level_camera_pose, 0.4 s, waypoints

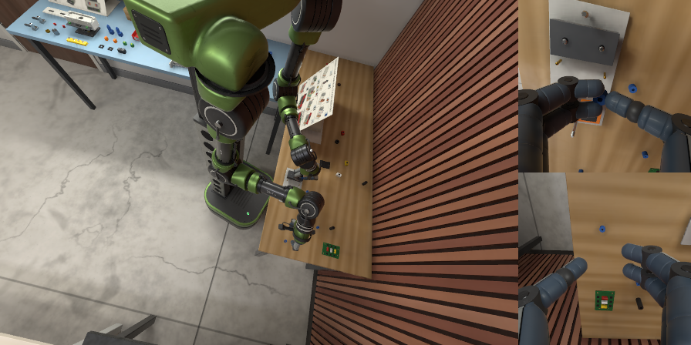R 239 899 114, 0 100 0, 11 0 99, 35, tips 0 -27 145, 12 25 146, -12 26 146. L 330 986 402, 0 100 -1, 99 0 -17, 1, tips 0 9 129, 12 -9 130, -12 -9 131. Base. Camera 1069, 10 91 40, 99 -11 0
R560725278500600500511500599035t500500500i500500500m500500500 L582747351500600499599500483001t500500500i500500500m500500500 B500500500

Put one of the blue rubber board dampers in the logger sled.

R560725278500600500511500599036 L583753348500600500599500483000t500498499i500503498m500502499
